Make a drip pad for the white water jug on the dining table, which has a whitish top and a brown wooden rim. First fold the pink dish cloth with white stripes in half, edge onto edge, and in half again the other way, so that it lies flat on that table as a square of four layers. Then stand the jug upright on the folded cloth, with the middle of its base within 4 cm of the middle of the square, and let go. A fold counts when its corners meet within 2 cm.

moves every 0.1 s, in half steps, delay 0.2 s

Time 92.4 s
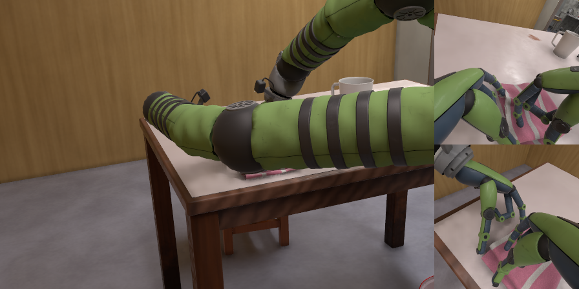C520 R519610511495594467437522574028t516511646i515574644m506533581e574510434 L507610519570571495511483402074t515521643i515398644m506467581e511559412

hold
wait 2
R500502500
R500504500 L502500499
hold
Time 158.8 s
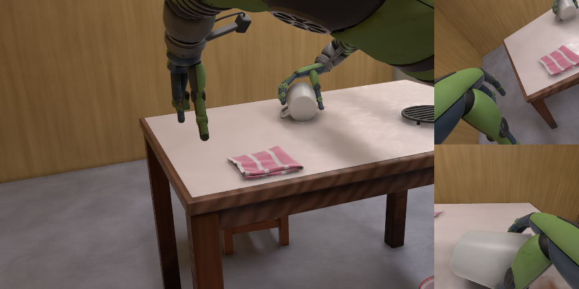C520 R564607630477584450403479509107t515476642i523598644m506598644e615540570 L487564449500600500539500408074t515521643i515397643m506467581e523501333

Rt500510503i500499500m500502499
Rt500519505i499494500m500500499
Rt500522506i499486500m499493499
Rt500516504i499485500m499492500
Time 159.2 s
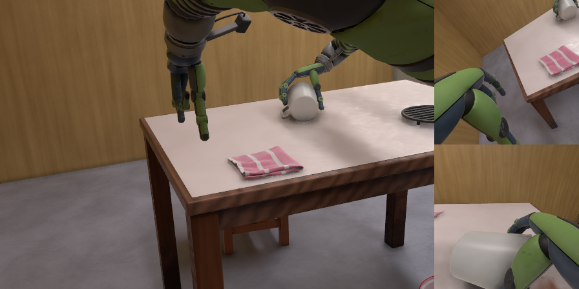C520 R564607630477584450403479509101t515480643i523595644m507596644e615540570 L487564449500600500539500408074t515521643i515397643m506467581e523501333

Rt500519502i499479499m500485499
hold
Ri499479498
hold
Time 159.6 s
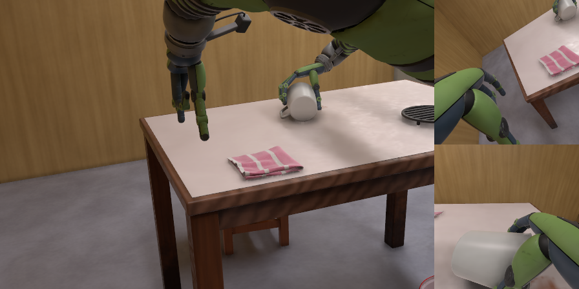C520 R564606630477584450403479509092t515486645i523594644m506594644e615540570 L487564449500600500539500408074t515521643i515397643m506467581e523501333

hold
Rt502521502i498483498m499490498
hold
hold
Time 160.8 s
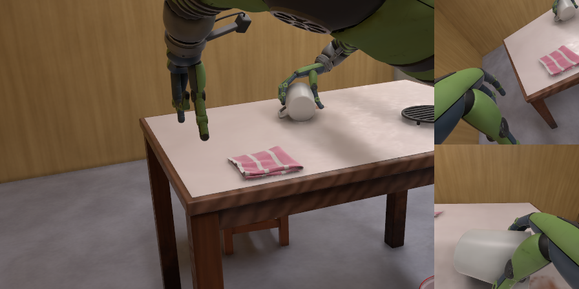C520 R564606630477584450403479509099t516483645i524597644m506597644e615540570 L487564449500600500539500408074t515521643i515397643m506467581e523501333

hold
Rt501521502i498482499m500490498
Ri498480499m500487498
hold
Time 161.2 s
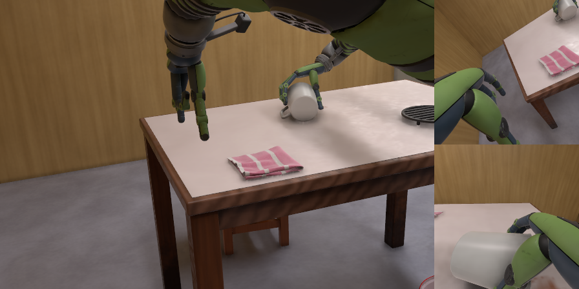C520 R564606630477584450403479509107t515476640i524598644m506597645e615540570 L487564449500600500539500408074t515521643i515397643m506467581e523501333

Rt500524505i498474499m501482498
hold
hold
Rt501520502i498482498m500490498
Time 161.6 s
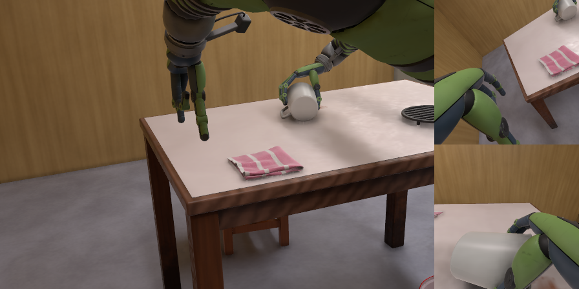C520 R564606630477584450403479509089t516487644i523592644m506592644e615540570 L487564449500600500539500408074t515521643i515397643m506467581e523501333

Ri498480499m500487498
hold
Rt501524505i498475499m500483498
Rt500516501i498479498m500486497
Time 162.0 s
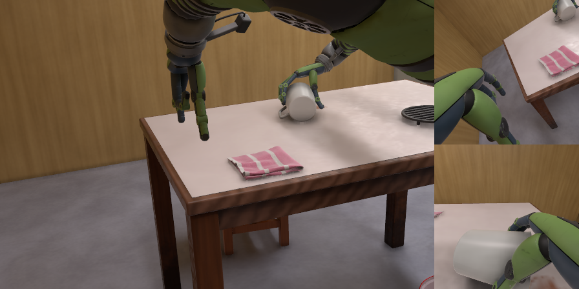C520 R564606630477584450403479509098t516483645i524597644m506597645e615540570 L487564449500600500539500408074t515521643i515397643m506467581e523501333

hold
Rt500521502i498482499m501490498
hold
Rt501526507i498475499
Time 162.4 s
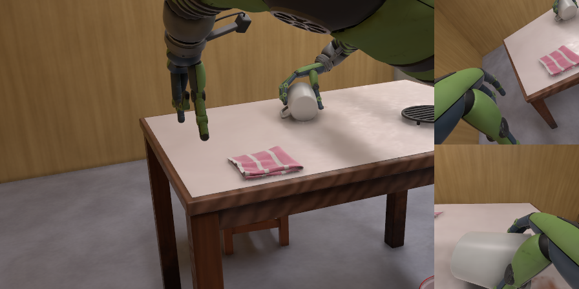C520 R564606630477584450403479509107t515476640i524599644m506598644e615540570 L487564449500600500539500408074t515521643i515397643m506467581e523501333

Ri498474498m500482497
hold
hold
Rt501521502i498483499
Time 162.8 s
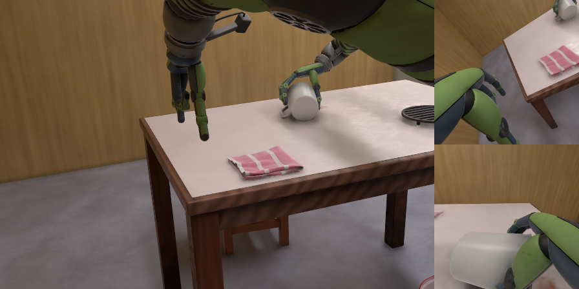C520 R564606630477584450403479509090t516487644i523591644m506592644e615540570 L487564449500600500539500408074t515521643i515397643m506467581e523501333

Ri498479499m501487498
hold
Rt500524505i498474499m501482498
hold
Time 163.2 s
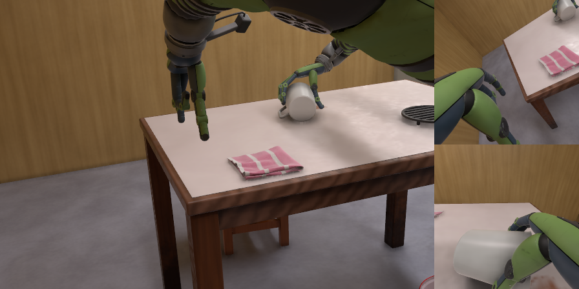C520 R564606630477584450403479509098t516483645i524597643m506597644e615540570 L487564449500600500539500408074t515521643i515397643m506467581e523501333

hold
Rt501520502i498483499m500490498
hold
hold
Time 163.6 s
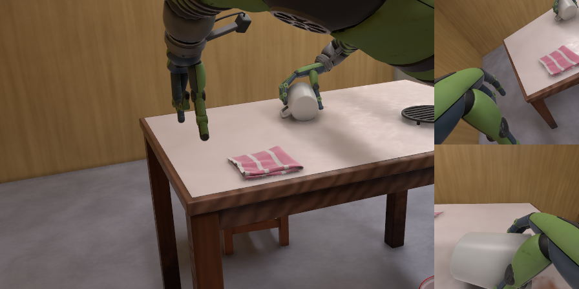C520 R564606630477584450403479509107t515476640i524597644m507598645e615540570 L487564449500600500539500408074t515521643i515397643m506467581e523501333

Rt501524505i497475499m500483498
hold
hold
Rt500520502i498483499
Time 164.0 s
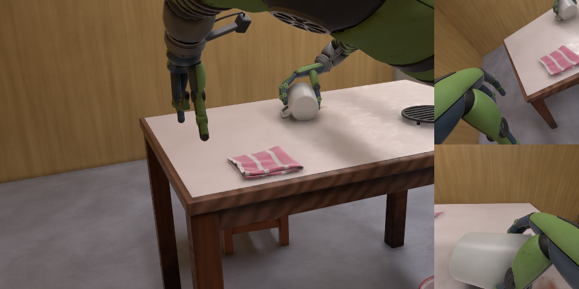C520 R564606630477584450403479509090t516487644i523592644m506592644e615540570 L487564449500600500539500408074t515521643i515397643m506467581e523501333

hold
hold
Rt500524505i498475499
Rt500516501i498479499m501486498
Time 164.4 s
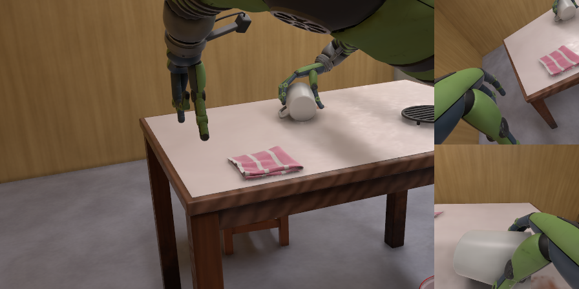C520 R564606630477584450403479509098t516483645i523596644m506596644e615540570 L487564449500600500539500408074t515521643i515397643m506467581e523501333

hold
Rt501520502i498482499m501490498
Ri498480499m500487498
hold
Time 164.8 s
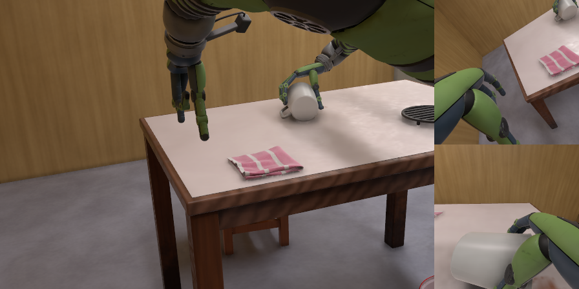C520 R564606630477584450403479509107t515476640i523598644m506598645e615540570 L487564449500600500539500408074t515521643i515397643m506467581e523501333

Rt500523504i498474498m500482497
hold
hold
Rt500521502i498484499m501491498
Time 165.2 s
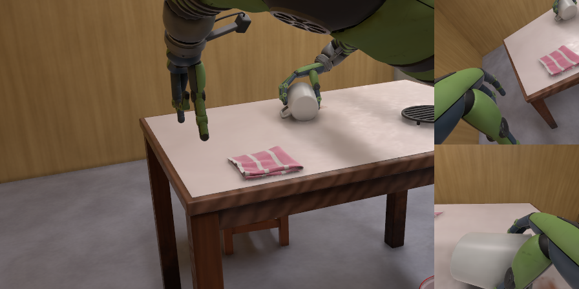C520 R564606630477584450403479509089t516487644i523591644m506591644e615540570 L487564449500600500539500408074t515521643i515397643m506467581e523501333

hold
Rt501527507
Ri498474499m500482498
hold
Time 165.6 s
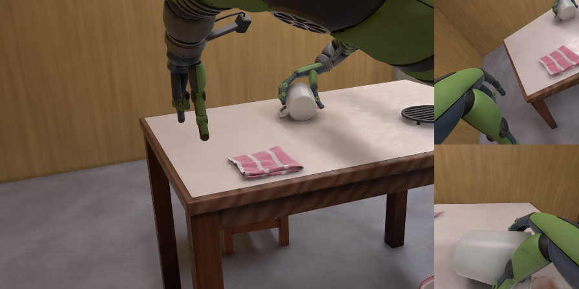C520 R564606630477584450403479509098t515484645i523597644m507597644e615540570 L487564449500600500539500408074t515521643i515397643m506467581e523501333

hold
Rt501520502i498483499
Ri498480499m501487498
hold
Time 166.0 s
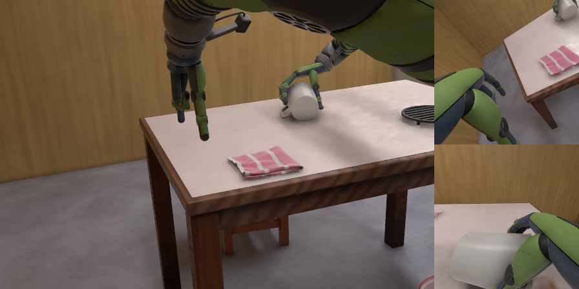C520 R564606630477584450403479509107t515476640i523598644m506598645e615540570 L487564449500600500539500408074t515521643i515397643m506467581e523501333

Rt500524505i498474499m501482498
hold
hold
Rt500520502i498483499m500490498
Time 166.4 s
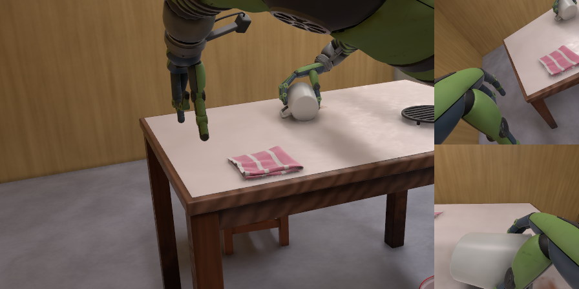C520 R564606630477584450403479509089t516487644i523591644m507592644e615540570 L487564449500600500539500408074t515521643i515397643m506467581e523501333

hold
hold
Rt501524504i497475498m500483497
hold
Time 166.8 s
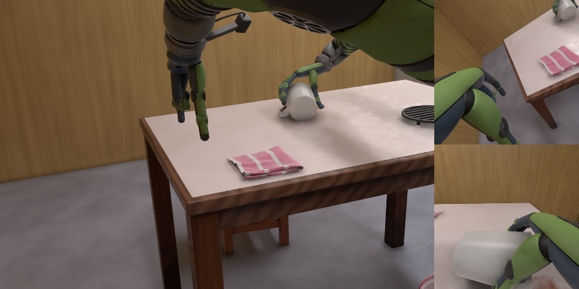C520 R564606630477584450403479509098t515483645i523596644m507596644e615540570 L487564449500600500539500408074t515521643i515397643m506467581e523501333

hold
Rt501521502i498484499
Rt501528506m500487498
Rm500482498
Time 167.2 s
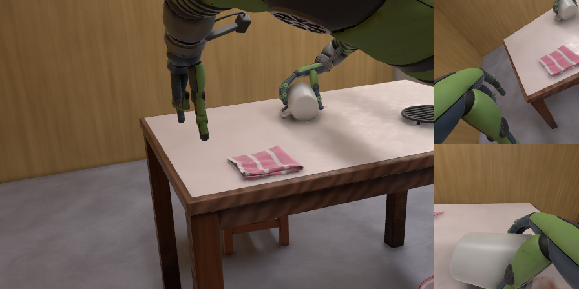C520 R564606630477584450403479509107t515476640i523598644m506598644e615540570 L487564449500600500539500408074t515521643i515397643m506467581e523501333

Ri498474499
hold
hold
Rt500521502i499484499
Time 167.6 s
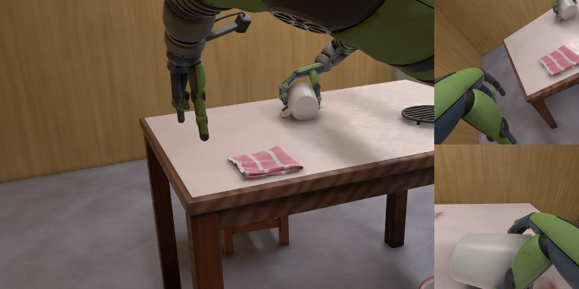C520 R564606630477584450403479509089t516487644i522591644m506591644e615540570 L487564449500600500539500408074t515521643i515397643m506467581e523501333

Rt501528507m501487498
hold
Rt500523505i498474499m500482498
hold
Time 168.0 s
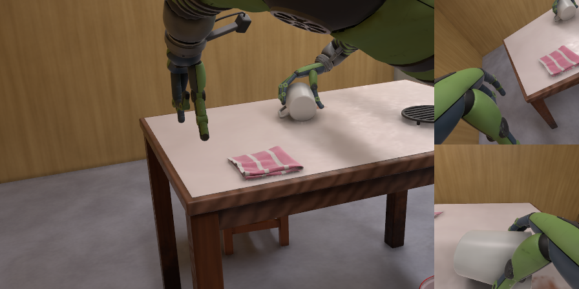C520 R564606630477584450403479509099t516483645i523597644m507597644e615540570 L487564449500600500539500408074t515521643i515397643m506467581e523501333

hold
R502498499t500516502i498483499
hold
Ri498481498m501488497
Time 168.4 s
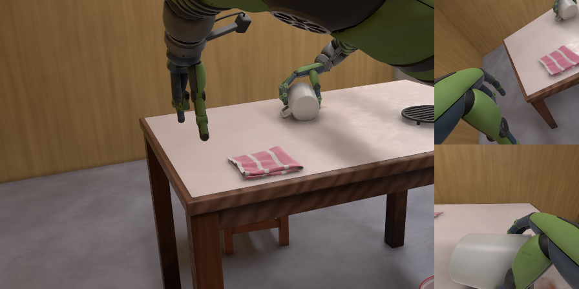C520 R564606630477584450403479509100t515478643i523593644m506593644e615540570 L487564449500600500539500408074t515521643i515397643m506467581e523501333

Rt501526507i498476499m501483497
Ri498475499
hold
hold
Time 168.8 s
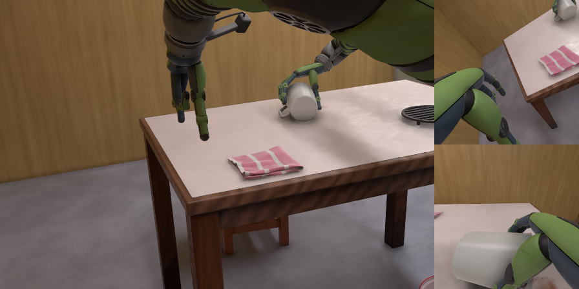C520 R564606630477584450403479509090t515487645i523592644m507593644e615540570 L487564449500600500539500408074t515521643i515397643m506467581e523501333

Rt501521502i499484499
hold
Rt501526507
Rt500518504i498478499m500484498
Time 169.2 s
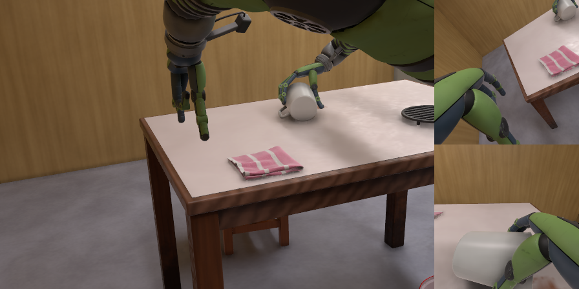C520 R564606630478584450403479510108t515477640i523599644m507600644e615540570 L487564449500600500539500408074t515521643i515397643m506467581e523501333

Rt500501501i499495500m500498500
Rt500495498i500508500m500507501
Rt500495497
Rt500501500i500497499m499497499
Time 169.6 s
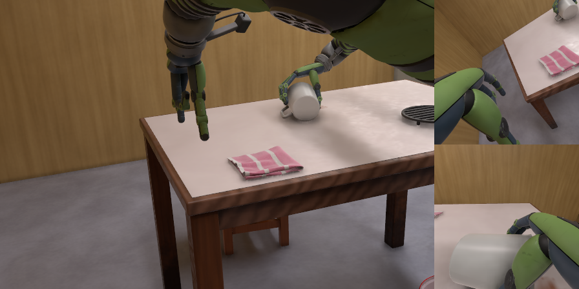C520 R564606630477584450403479509096t515481644i523592644m507593644e615540570 L487564449500600500539500408074t515521643i515397643m506467581e523501333

Rt500507503i499489500m499491499
Rt500509504i499488500m500490499
Rt500504501i500494500m500496499
Rt499501500i500497500
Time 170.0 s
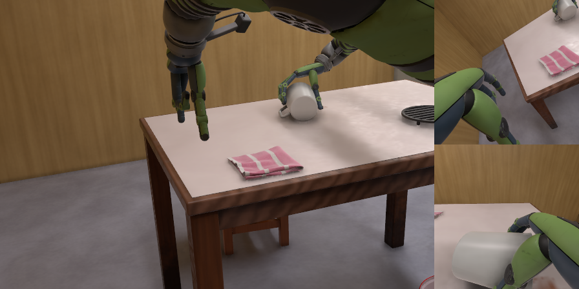C520 R564606630477584450403479509098t516481644i523594644m506594644e615540570 L487564449500600500539500408074t515521643i515397643m506467581e523501333

Ri500498500m500499500
Rt499500500i500499500
hold
hold
Rt500501501m500499500
